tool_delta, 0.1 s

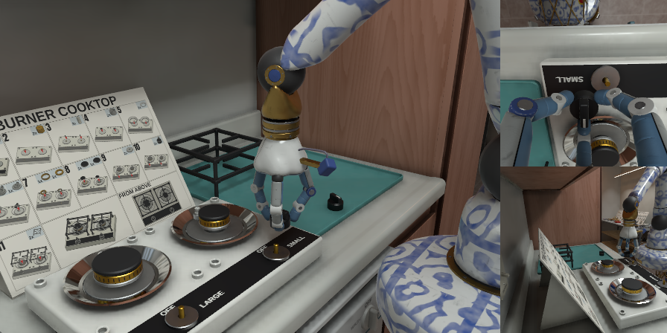R 47 371 715, 1 100 1, -95 1 -31, 31, tips 0 -22 146, 20 11 146, -21 13 147. Base. Camera 472, -1 36 93, 100 2 0

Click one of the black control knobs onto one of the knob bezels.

R530545494499501500485t500506497i493496497m508495497 B500500500
